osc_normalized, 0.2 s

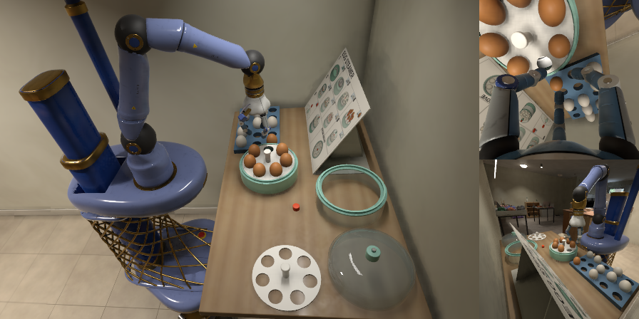R 434 131 140, -2 1 -100, -63 78 2, 45, tips 0 -31 147, 26 15 146, -27 16 147. Base. Camera 582 -702 780, -20 71 -67, 98 15 -13

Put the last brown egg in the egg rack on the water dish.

[0.101, 0.206, -0.027, -0.008, -0.004, 0.170, 0.36, 0.000, 0.000, 0.000, 0.000, 0.000, 0.000, 0.000, 0.000, 0.000, 0.000, 0.000, 0.000]
